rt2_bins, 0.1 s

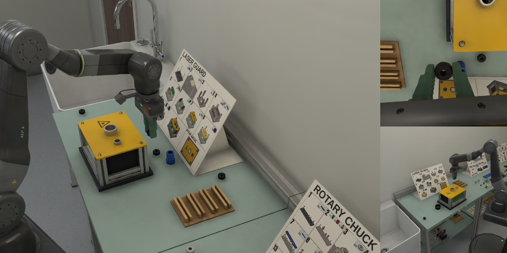R 553 -68 1071, 0 -1 -100, 29 96 -1, 25. Base. Camera -224 -1004 1923, 59 58 -57, 69 -72 -1

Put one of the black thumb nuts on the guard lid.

0 125 137 125 128 128 136 254 128 128 128
